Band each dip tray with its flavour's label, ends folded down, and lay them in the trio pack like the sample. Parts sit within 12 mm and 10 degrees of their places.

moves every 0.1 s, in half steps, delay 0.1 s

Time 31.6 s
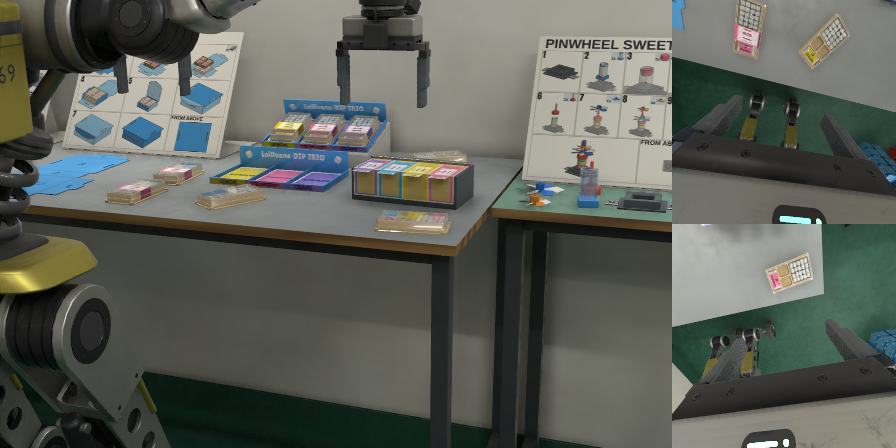C517 R515556594500600499594500466110e509487524 L420557635500600500594500465110e349506644

hold
B505500502
B518500508
B534500516
B546501522
B552501525
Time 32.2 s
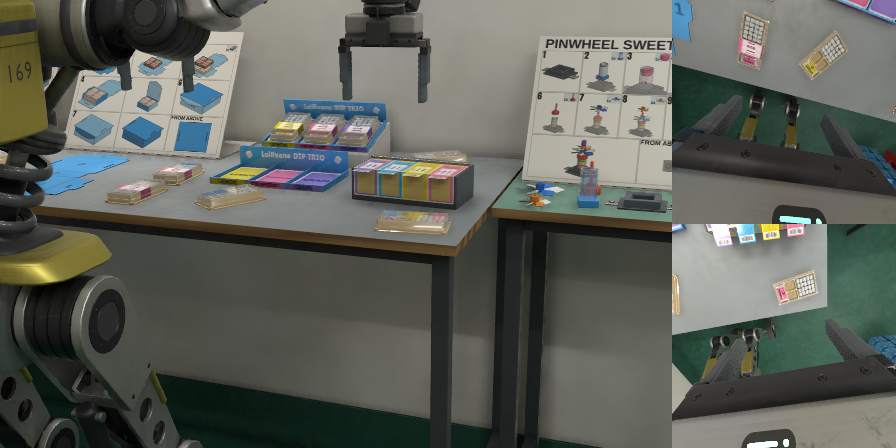C517 R517556607500600500595500469110e512487533 L420557645500600500595500468110e349506650

L498500501 B550501524
B541501520
B526501513
L500498496 B510500504
B501500494
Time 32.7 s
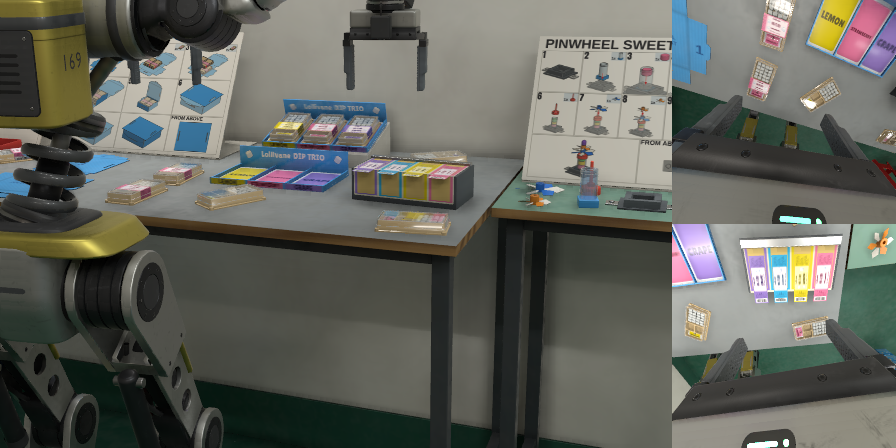C517 R518556637500600499597500475110e519487566 L419557668500600500597500475110e347506669

B499500485
B501500475
B503500465
R501500497 L502500499 B504500456
R501500497 B504500448
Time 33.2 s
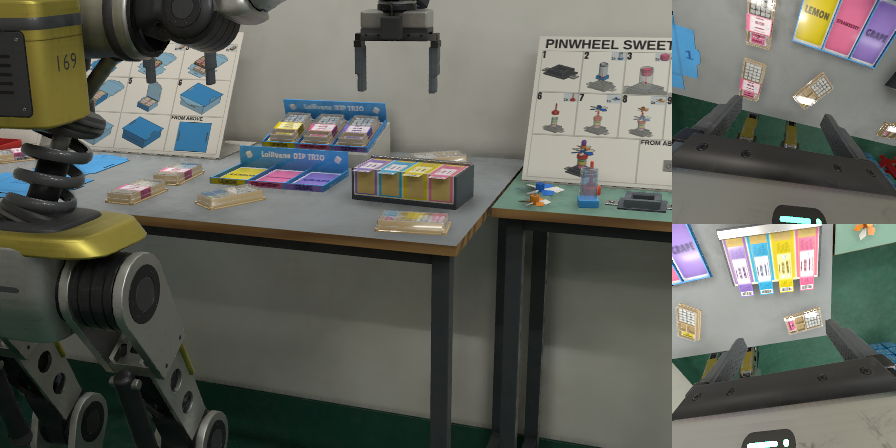C517 R524556626500600499594500467110e519487558 L428557666500600500594500466110e355506673

B505500440
B506500434
B506499429
R501500497 L502500499 B506499425
B506500422
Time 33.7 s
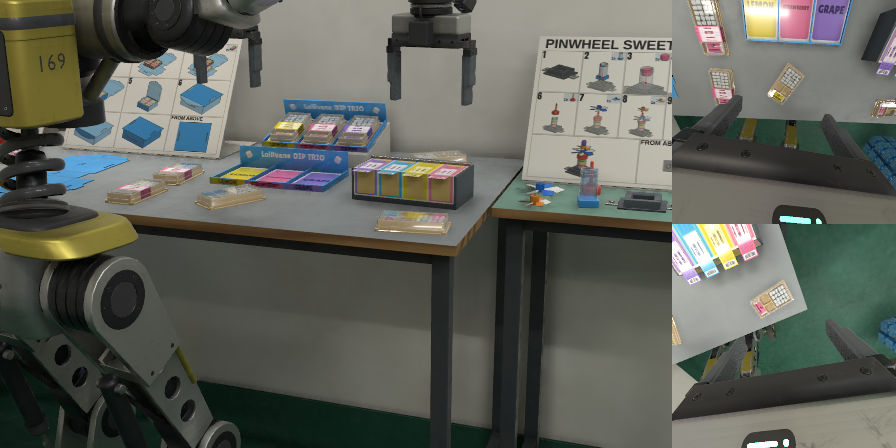C517 R534556596500600500584500445110e514487532 L452557658500600500583500445110e381506682

B506500420
B506499420
B506499421
B506500423
B506500427
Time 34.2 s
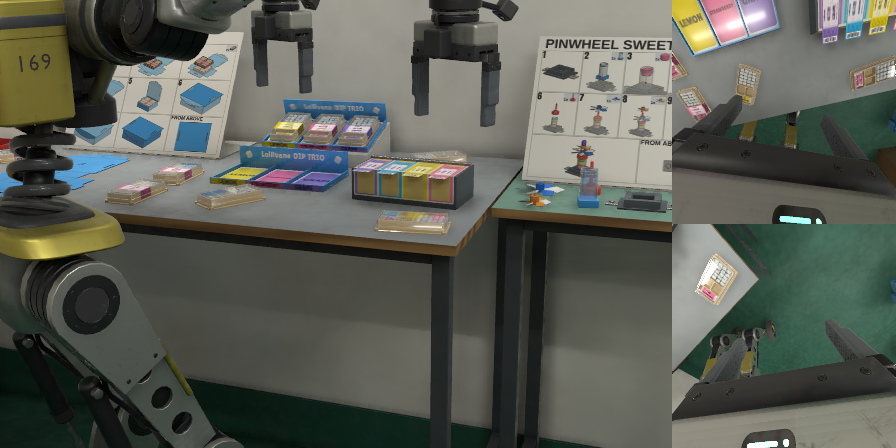C517 R538556560500600500566500425110e498487501 L474557642500600500565500424110e416506684

B506500432
B505500438
B504500445
R499500503 B503499453
L499500503 B503500461
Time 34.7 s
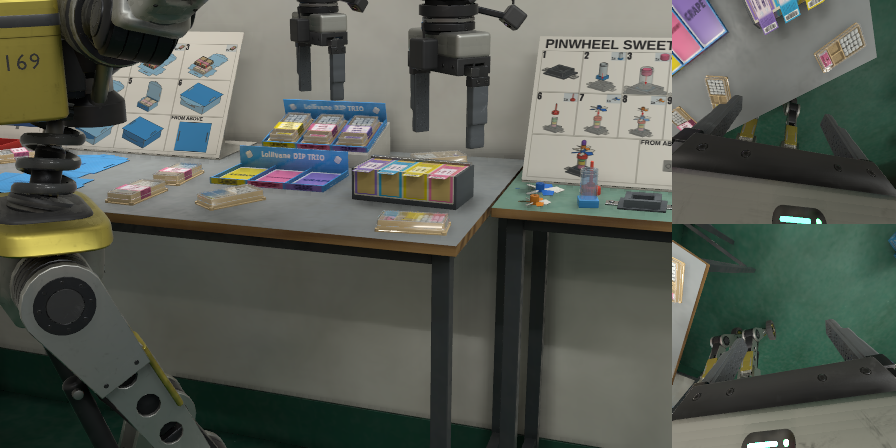C517 R531556525500600500544500410110e479487480 L492557621500600500543500410110e445506678

B503500470
B502500481
R501500502 B501500491
L498500501
R501498502
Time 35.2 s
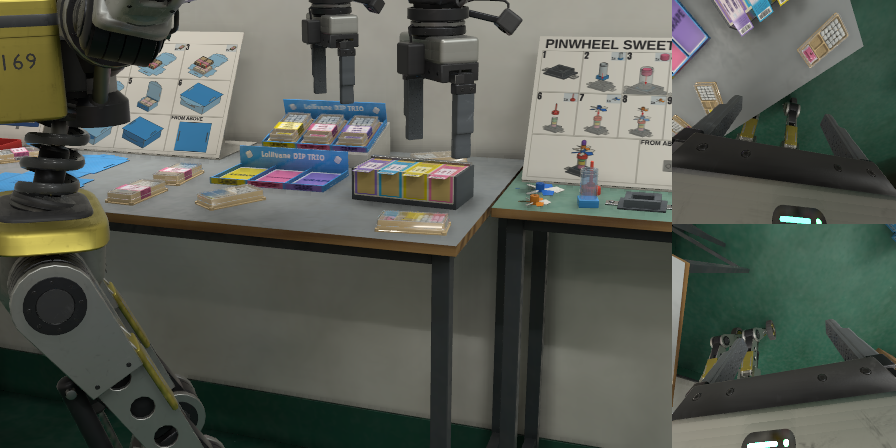C517 R527556516499600500536500407110e471487474 L496557614500600500536500407110e455506674

hold
hold
L503500501497488499460
L508502503494476496460
L514502503492464495460
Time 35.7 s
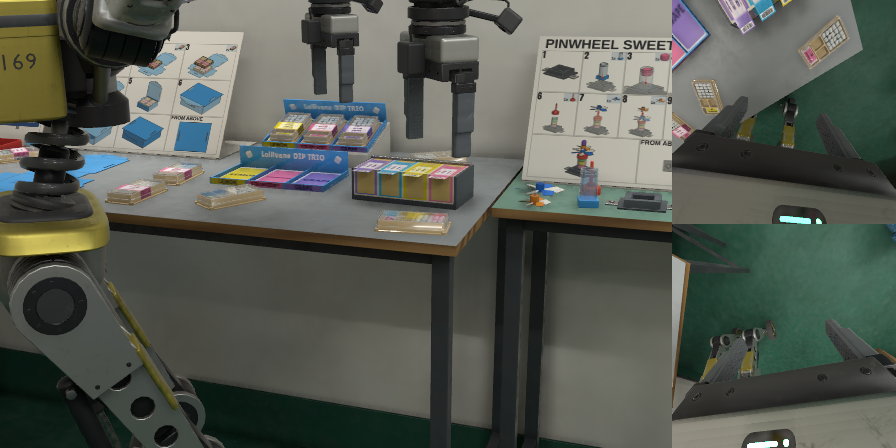C517 R527556516500600500536500407110e471487474 L496557615501600499541498409081e455506675

L518502502489454493463
L524504506486442490500
L527506509484434487500
L532508511487432483500
L535510513489432483500
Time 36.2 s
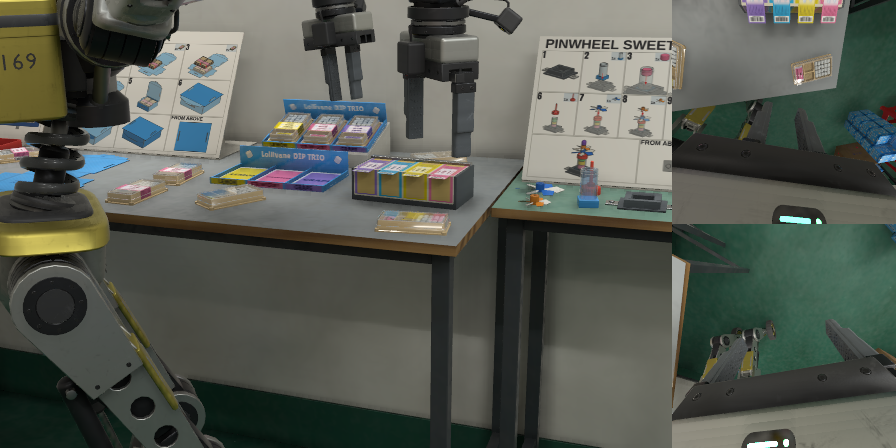C517 R527556516500600500536500407110e471487474 L501558616511599491576486436033e452508679

L540514515491430482500
L541518517493430481500
L541520519497432480500
L542522520499430479500
L545526522501430480500
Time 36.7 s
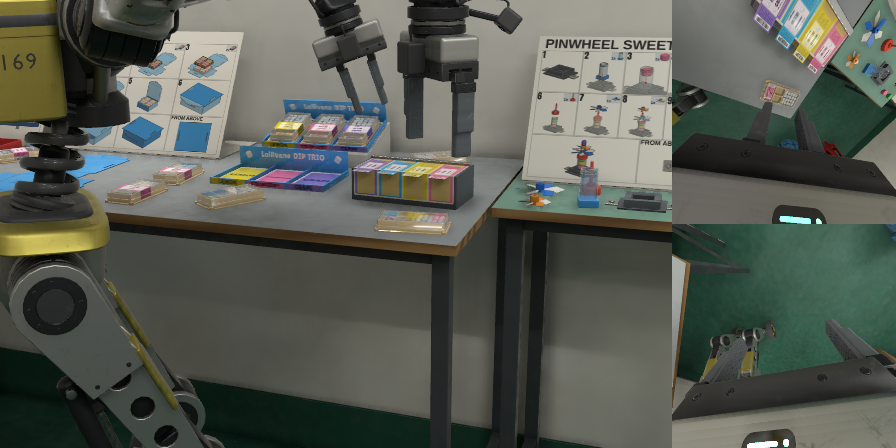C517 R527556516500600500536500407110e471487474 L512562620532595498594468495033e452509680

L545532524504430481500
L543538524507430480500e532508454
L539544524510430481500
L530548523511434483500
L521552522511438485500
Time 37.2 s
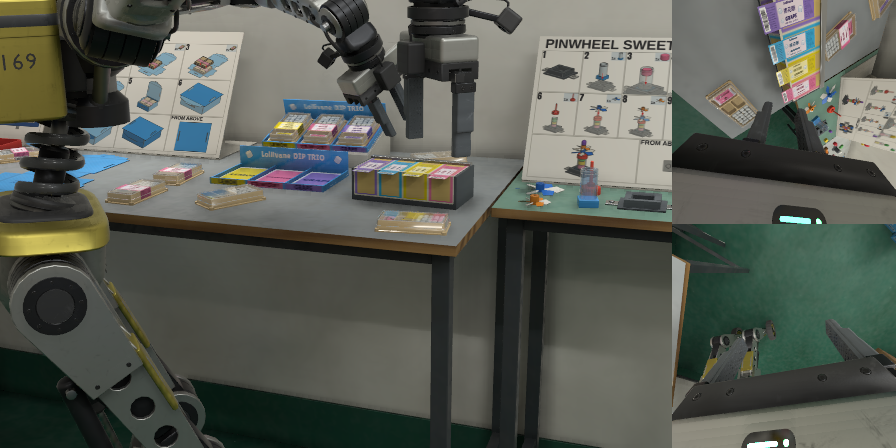C517 R527556516500600500536500407110e471487474 L525573627540586531567449554033e459512669

L511550517513446489500
L504542511510456492500
L500530506509470495500
L499520503505482496500
L498510501501492497500
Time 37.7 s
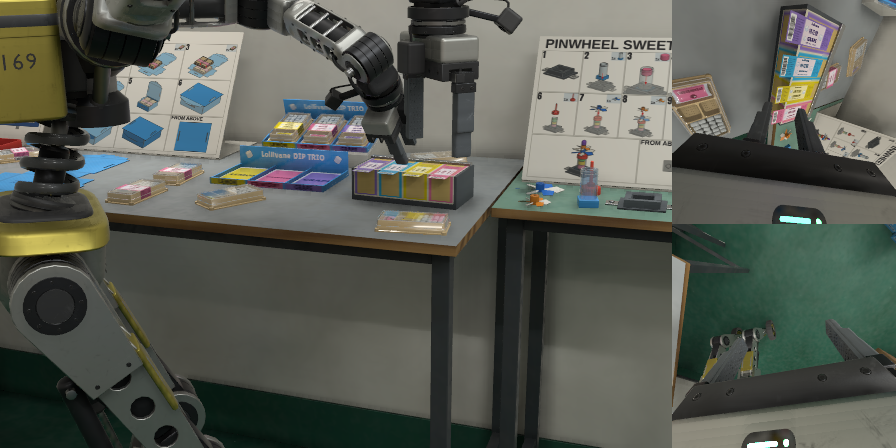C517 R527556516500600500536500407110e471487474 L527584631530579553537439570033e465520655

hold
hold
hold
L506514511
L512530521501498502500
L512534525
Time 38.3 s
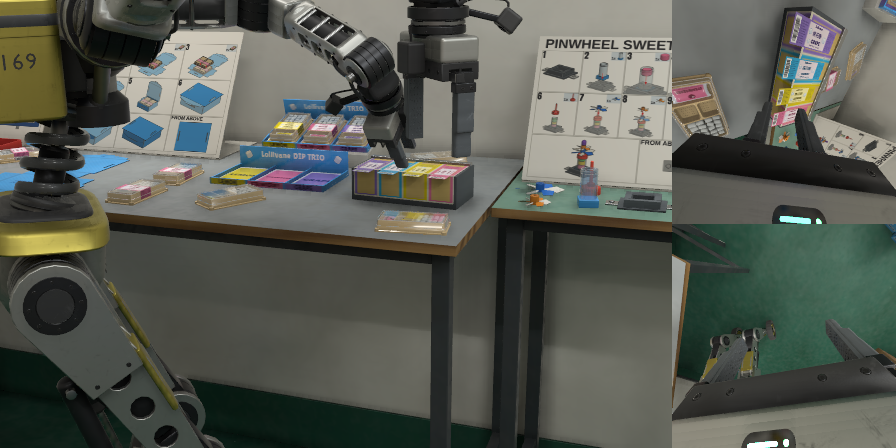C517 R527556516500600500536500407110e471487474 L528586632529579554535438571033e466522654

L510530522500500500500
L510524520
L508520514
L503510507
L501502504
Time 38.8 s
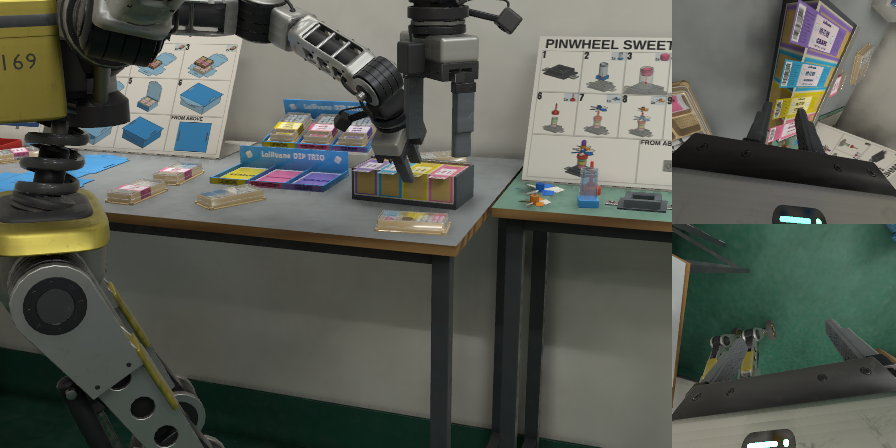C517 R527556516500600500536500407110e471487474 L531593638528579555534438571033e465526655

hold
hold
L500500500500500500467
hold
hold
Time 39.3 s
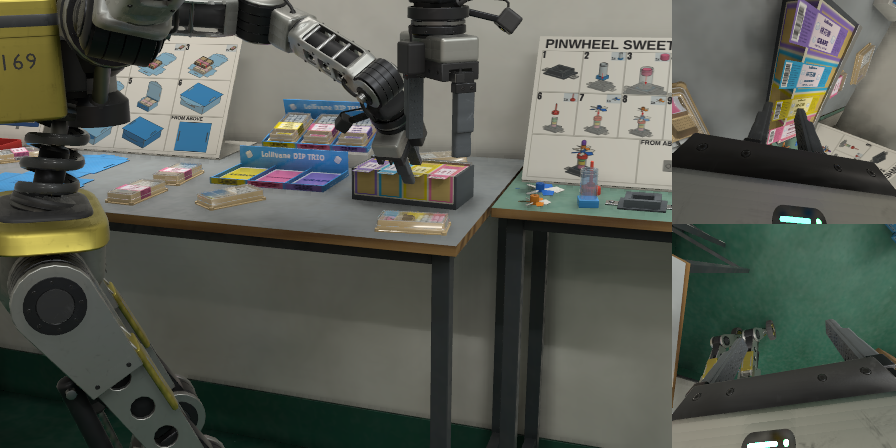C517 R527556516500600500536500407110e471487474 L531593638529579554534438571016e465526655

hold
L500496500
L500476500
L500452500
L500432500
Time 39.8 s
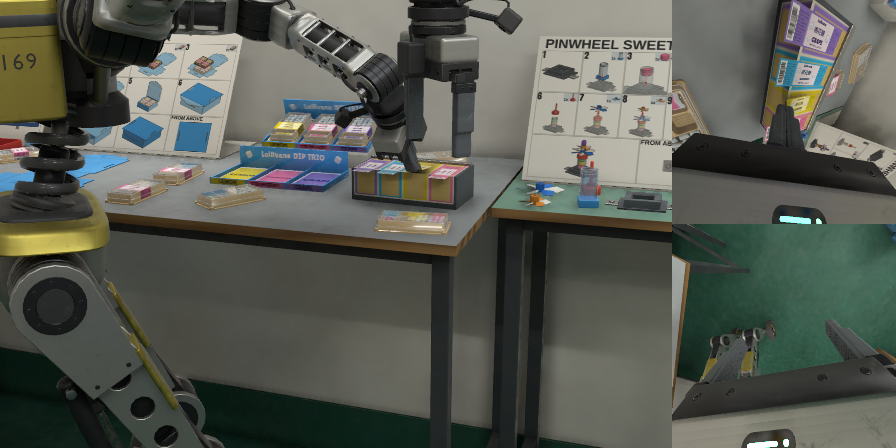C517 R527556516500600500536500407110e471487474 L531591638529579555534438571000e465525655

L499420503500502500500
L503420501500510500500
L504426500500524500500
L503436497502544499500
L499446498502562499500
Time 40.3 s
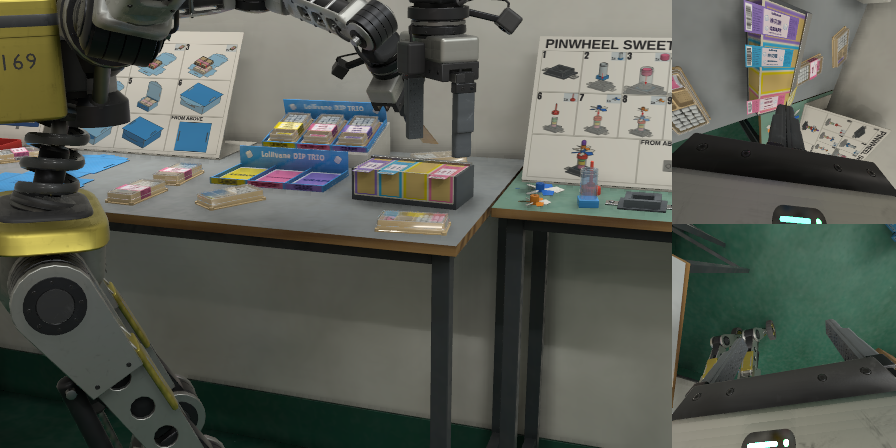C517 R527556516499600500536500407110e471487474 L531570638536579550543438566000e463513661

L490452502502570499500
L475454507501572497500
L456456513499572498500
L439458519500572500500
L421462528500572500500
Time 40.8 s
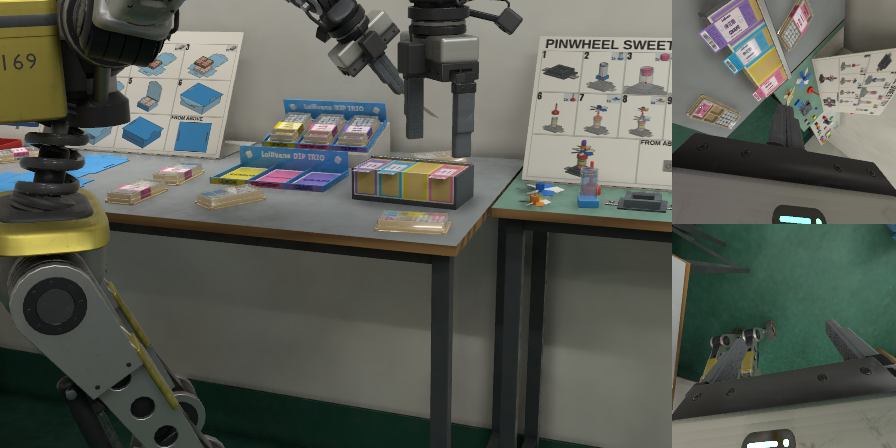C517 R527556516499600500536500407110e471487474 L524557640561577518573437525000e448505683

L404466534499570498500
L396476535499564498500e352512577
L393486534499558498500e354520555
L392500530500552500500e357532539
L389510529498548501500e361542523
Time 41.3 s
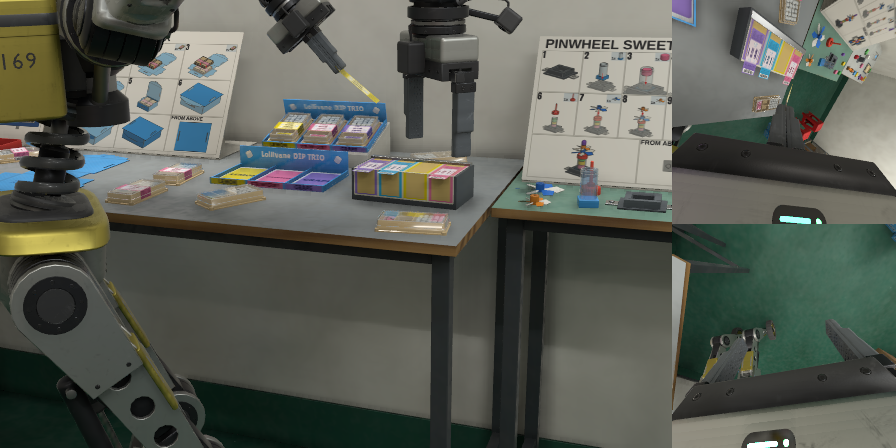C517 R527556516499600500536500407110e471487474 L497550648563576480572434479000e411507705

L390524527498546501500
L390538525498542501500
L391552522499538503500
L392562519499536503500
L399574510499534503500e403532464
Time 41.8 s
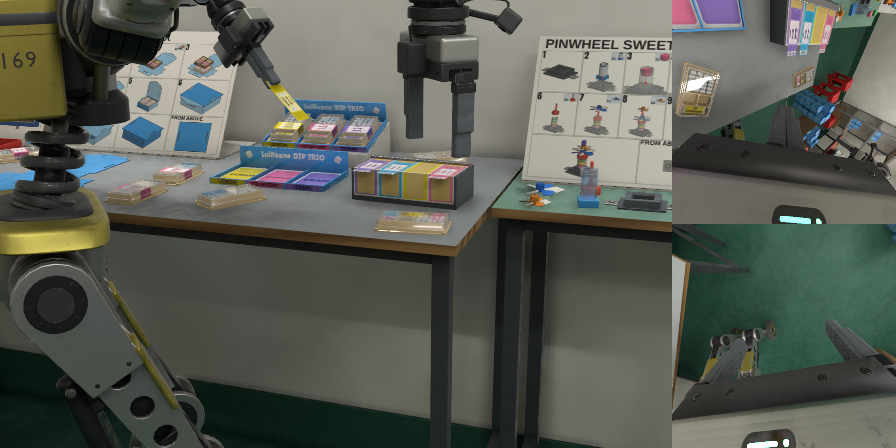C517 R527556516499600500536500407110e471486474 L467558655551575457558434453000e375518706

L409580502498532501500e423526465
L426578492498526501500
L443570485501520502500
L461554487501514502500
L475538490501510502500
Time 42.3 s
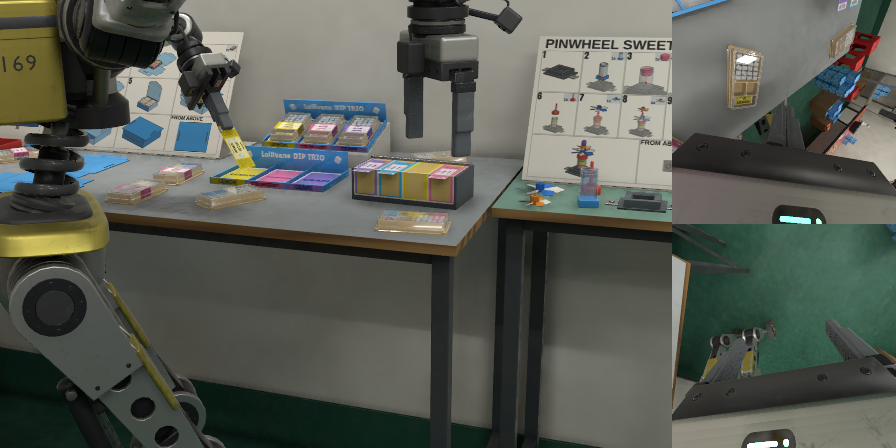C517 R527556516500600500536500407110e470487474 L448576654540574446545433441000e356523698

L488520496
L496506500
hold
hold
L497520503
L496542506
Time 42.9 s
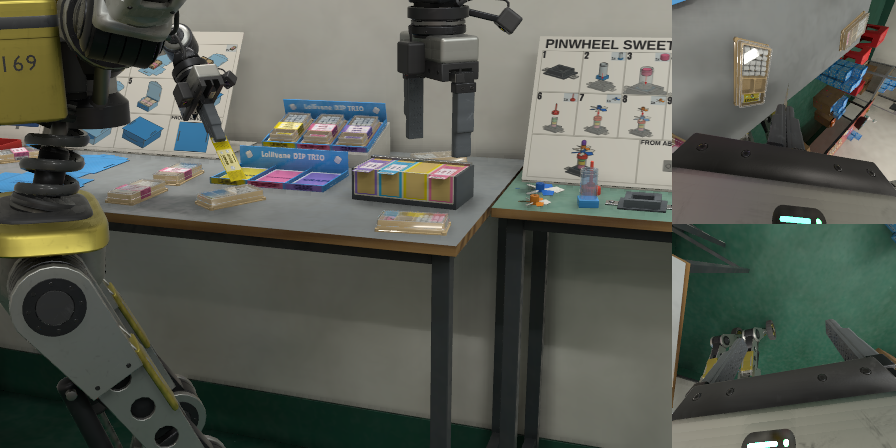C517 R527556516500600500536500407110e471487474 L444581653537575445543433439000e356522698

L495552508
L493550511
L489544515
L487540516
L488536513
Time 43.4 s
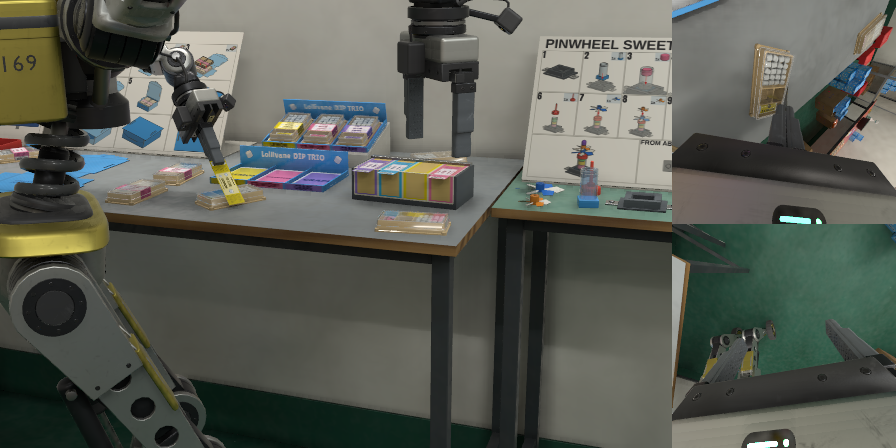C517 R527556516500600500536500407110e471487474 L443594655537574445543433439000e358522699

L492532512
L493526509
L492522507
hold
hold
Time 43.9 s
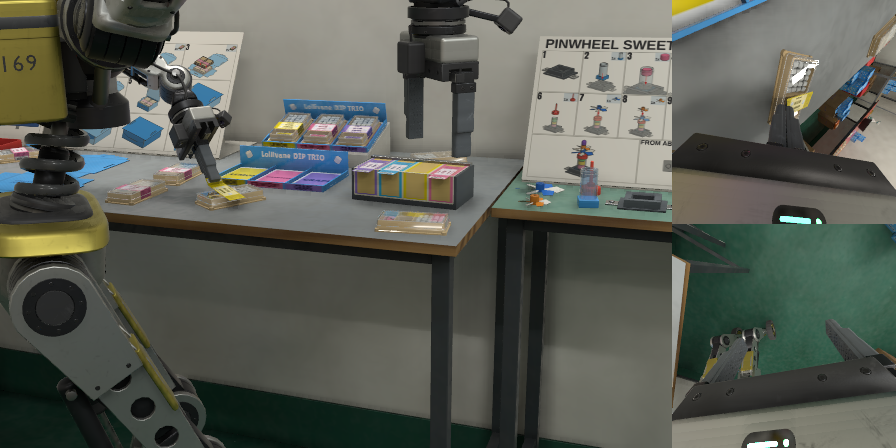C517 R527556516500600500536500407110e471487474 L440602658537575445543433439000e360522700

L500500500
hold
L500500500500500500514
L500500500500500500512
hold
hold
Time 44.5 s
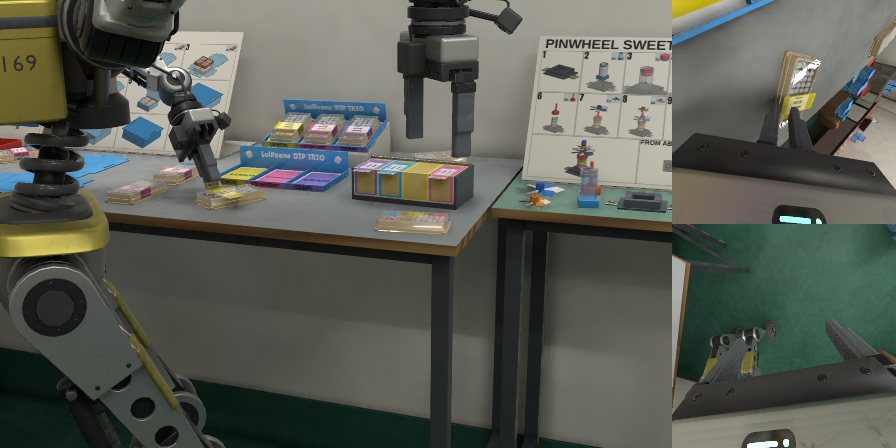C517 R527556516500600500536500407110e471487474 L440602658537575445543433439013e360522700

L499498503
L495488508
L491476516
L492474512507500506500
L494478502516498513504
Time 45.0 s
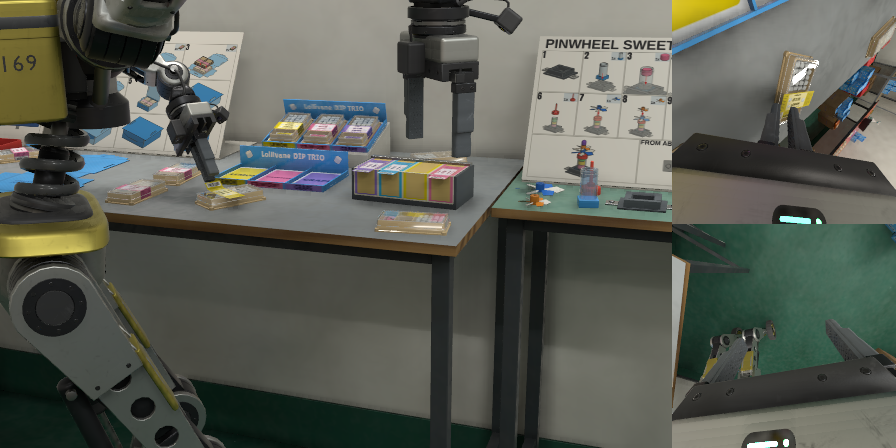C517 R527556516500600500536500407110e471487474 L439599661537575445544434439012e357522699

L503484490529498521500
L510488481540498528500
L520496473547498534500
L527504470547498534500e657508554
L526510473543498529500e671502538
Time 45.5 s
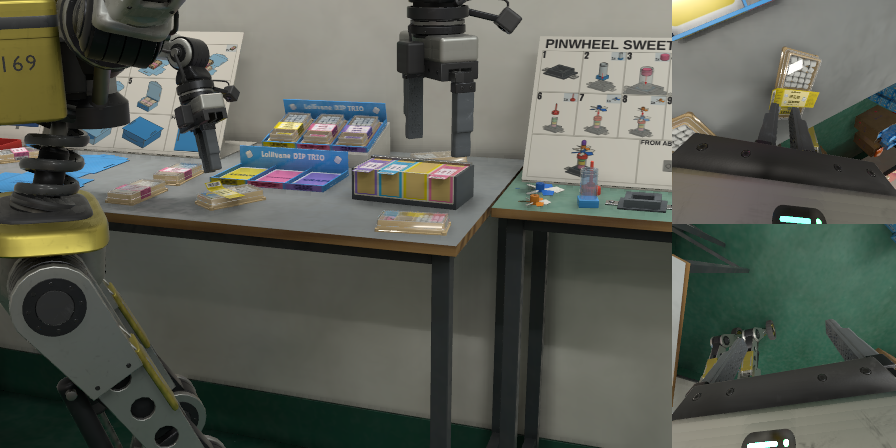C517 R527556516500600500536500407110e471487474 L440596657519593470555464424016e368522704

L520512480536498523500
L513512482525498516500
L508508486515498511500
L502504495507500506500
L499502498
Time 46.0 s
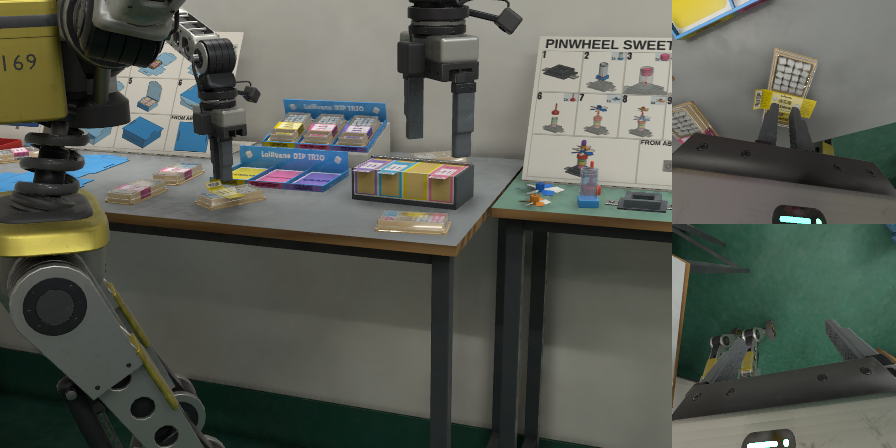C517 R527556516500600500536500407110e471487474 L445599651500600500560500420016e403523708

L499502498500500500500
hold
L500500500
L501502502
L501514502
